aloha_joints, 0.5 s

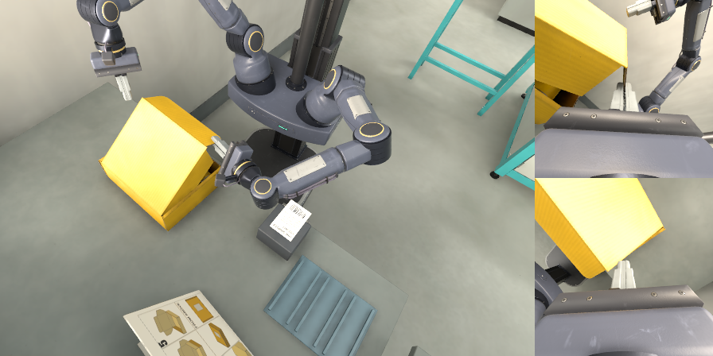R joints 13 26 16 67 -16 80 -50, 552 -281 258, 15 19 -97, 78 -62 0, 0. L joints 24 64 50 72 20 75 -40, 510 -12 205, -35 -93 -11, -46 7 88, 2. Torso joints 435. Base. Camera 960 334 927, -50 -19 -84, -51 85 11
[0.423, 1.118, 0.879, 1.254, 0.348, 1.304, -0.692, 0.02, 0.220, 0.453, 0.277, 1.163, -0.282, 1.397, -0.872, 0.00, 0.435, 0.000, 0.000, 0.000]

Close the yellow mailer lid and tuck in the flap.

[0.479, 1.148, 0.930, 1.317, 0.230, 1.192, -1.056, 0.00, 0.148, 0.454, 0.283, 1.236, -0.299, 1.339, -0.774, 0.00, 0.435, 0.000, 0.000, 0.000]
